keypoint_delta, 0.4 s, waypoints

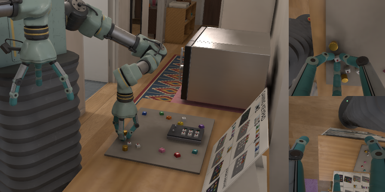R -263 371 893, 0 100 0, 65 0 76, 142, tips 0 -82 147, 71 41 147, -71 41 147. L -53 666 1201, -1 100 0, 95 0 30, 15, tips 0 15 147, 14 -8 146, -14 -7 147. Base. Camera 690, 1 38 92, 100 -4 0

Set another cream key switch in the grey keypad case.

R500500500 L509469501486500497516500503t500497499i495503498m505502498 B500500500
